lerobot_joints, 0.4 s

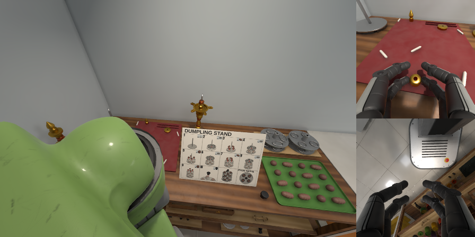R joints -10 -53 24 115 148 102 69, 191 -177 742, 0 0 -100, 0 100 0, 29, tips 18 -23 147, 18 23 146, -18 23 146, -18 -23 147. L joints 86 -45 31 102 54 -53 53, 217 538 841, 50 65 -57, 79 -61 0, 21, tips 19 19 146, 18 -19 146, -18 -20 148, -18 20 148. Torso joints 735. Base. Head 50 42. Camera 84 64 1589, 48 57 -67, 77 -64 0
{"right_j1.pos": -10.5, "right_j2.pos": -53.4, "right_j3.pos": 23.5, "right_j4.pos": 114.7, "right_j5.pos": 148.2, "right_j6.pos": 102.3, "right_j7.pos": 68.7, "right_grip.pos": 23, "right_thumb_x.pos": 18.4, "right_thumb_y.pos": -22.8, "right_thumb_z.pos": 146.6, "right_index_x.pos": 18.4, "right_index_y.pos": 22.6, "right_index_z.pos": 146.3, "right_middle_x.pos": -18.4, "right_middle_y.pos": 22.6, "right_middle_z.pos": 146.3, "right_ring_x.pos": -18.4, "right_ring_y.pos": -22.6, "right_ring_z.pos": 146.6, "left_j1.pos": 86.0, "left_j2.pos": -45.4, "left_j3.pos": 30.9, "left_j4.pos": 102.4, "left_j5.pos": 53.6, "left_j6.pos": -52.8, "left_j7.pos": 52.7, "left_grip.pos": 17, "left_thumb_x.pos": 18.6, "left_thumb_y.pos": 18.7, "left_thumb_z.pos": 146.4, "left_index_x.pos": 18.4, "left_index_y.pos": -18.6, "left_index_z.pos": 146.5, "left_middle_x.pos": -18.4, "left_middle_y.pos": -20.4, "left_middle_z.pos": 147.6, "left_ring_x.pos": -18.4, "left_ring_y.pos": 20.3, "left_ring_z.pos": 147.7, "t1.pos": 734.7, "forward.pos": 0.0, "left.pos": 0.0, "turn_left.pos": 0.0, "pan.pos": 49.9, "tilt.pos": 42.0}

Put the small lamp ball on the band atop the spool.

{"right_j1.pos": -10.5, "right_j2.pos": -53.4, "right_j3.pos": 23.5, "right_j4.pos": 114.7, "right_j5.pos": 148.2, "right_j6.pos": 102.3, "right_j7.pos": 68.6, "right_grip.pos": 23, "right_thumb_x.pos": 18.4, "right_thumb_y.pos": -23.0, "right_thumb_z.pos": 146.6, "right_index_x.pos": 18.4, "right_index_y.pos": 22.8, "right_index_z.pos": 146.3, "right_middle_x.pos": -18.4, "right_middle_y.pos": 22.8, "right_middle_z.pos": 146.3, "right_ring_x.pos": -18.4, "right_ring_y.pos": -22.7, "right_ring_z.pos": 146.5, "left_j1.pos": 86.0, "left_j2.pos": -46.6, "left_j3.pos": 32.6, "left_j4.pos": 104.2, "left_j5.pos": 52.7, "left_j6.pos": -54.8, "left_j7.pos": 55.3, "left_grip.pos": 17, "left_thumb_x.pos": 18.5, "left_thumb_y.pos": 18.9, "left_thumb_z.pos": 146.5, "left_index_x.pos": 18.4, "left_index_y.pos": -18.9, "left_index_z.pos": 146.6, "left_middle_x.pos": -18.4, "left_middle_y.pos": -16.4, "left_middle_z.pos": 145.6, "left_ring_x.pos": -18.4, "left_ring_y.pos": 15.2, "left_ring_z.pos": 145.7, "t1.pos": 734.7, "forward.pos": 0.1, "left.pos": 0.0, "turn_left.pos": 0.0, "pan.pos": 49.9, "tilt.pos": 42.0}
